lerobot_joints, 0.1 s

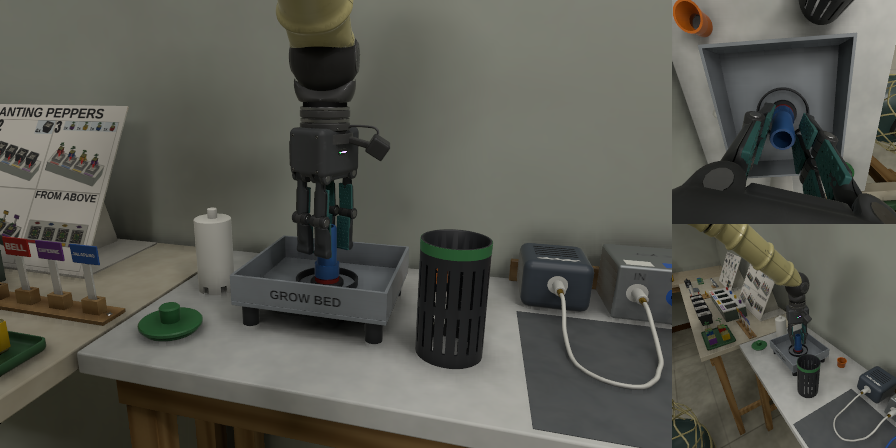R joints 127 -12 20 79 -12 -48 116, 834 76 902, 0 0 -100, -100 -5 0, 35. Torso joints 605. Camera 353 -342 1099, 74 62 -27, 64 -77 0
{"j1.pos": 126.5, "j2.pos": -11.6, "j3.pos": 19.8, "j4.pos": 78.6, "j5.pos": -12.3, "j6.pos": -48.4, "j7.pos": 116.3, "grip.pos": 31, "t1.pos": 605.0}

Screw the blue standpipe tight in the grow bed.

{"j1.pos": 124.7, "j2.pos": -7.5, "j3.pos": 25.5, "j4.pos": 78.4, "j5.pos": -22.1, "j6.pos": -50.0, "j7.pos": 94.6, "grip.pos": 31, "t1.pos": 604.4}
